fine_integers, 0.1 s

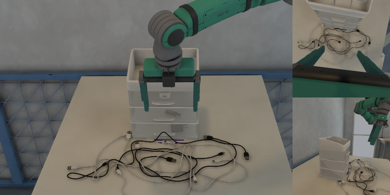R 153 721 248, 24 0 -97, 0 -100 0, 128. Camera -798 679 905, 83 10 -55, 8 -100 -5
15346,72132,24840,31148,-72,3816,12755

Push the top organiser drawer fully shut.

done
